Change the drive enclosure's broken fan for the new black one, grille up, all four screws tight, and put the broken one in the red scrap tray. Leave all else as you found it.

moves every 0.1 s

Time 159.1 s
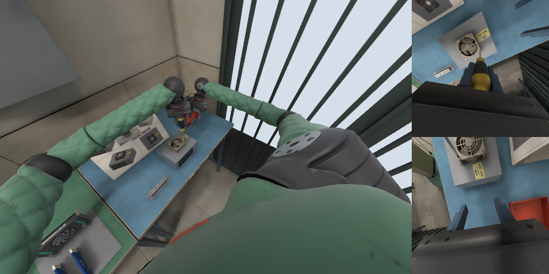C551 R483655413475590465418500558060e606620371 L469634380501600502595499532029e377601296 E462550

L500501499499461500500
L500501499499461500500
L500501498500461500500
L500502496501461500500
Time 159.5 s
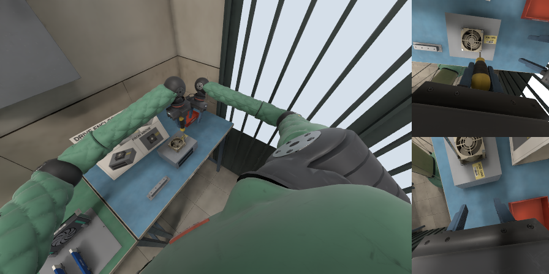C551 R483655413475590465418500558060e606620371 L469634380498600501562500578029e381608295 E462550

L499501497501462499500
L499501498500466499500
L500501498500473499500
L500501498500483499500
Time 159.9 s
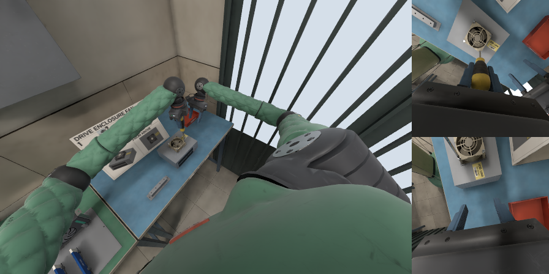C551 R483655413475590465418500558060e606620371 L469634380499600501522499597029e384615294 E462550

hold
hold
hold
L500497498e500494504
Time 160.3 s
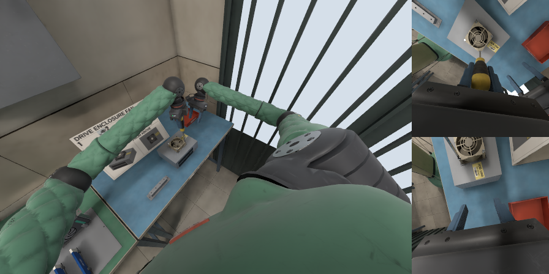C551 R483655413475590465418500558060e606620371 L468633380499600501519499598029e385617293 E462550

L500496499e497488506
L501495499e497485507
L501494499500501500500e496483507
L501495497501511500500e489471508
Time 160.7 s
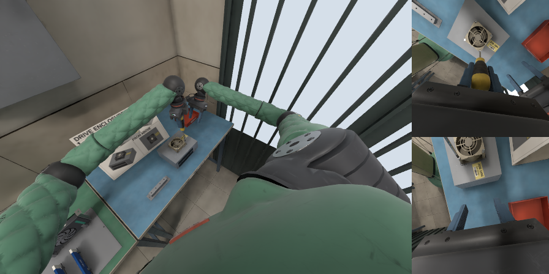C551 R483655413475590465418500558060e606620370 L469632380499600501522500598029e382611294 E462550

L500496498501522500500e482456511
L499497499500533500500e484453511
L500498499500540500500
L501498499500546500500
